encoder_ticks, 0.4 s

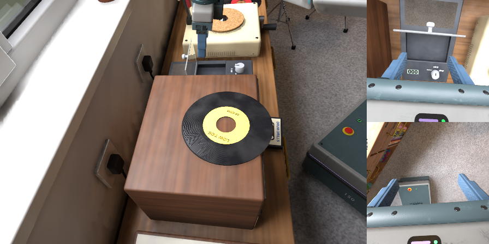R joints 48 0 68 0 -116 0, 725 -240 364, 0 0 -100, 0 -100 0, 110. L joints 10 44 77 40 -86 36, 511 611 189, 6 7 -100, 70 -71 0, 75. Torso joints 916. Camera 60 955 598, 54 -28 -80, -60 -79 -14
2595,2049,2818,2048,733,2048,110,2161,2550,2926,2502,1067,2458,75,916

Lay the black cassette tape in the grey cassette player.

2595,2049,2818,2048,733,2047,110,2033,2545,3047,2493,1114,2536,94,916
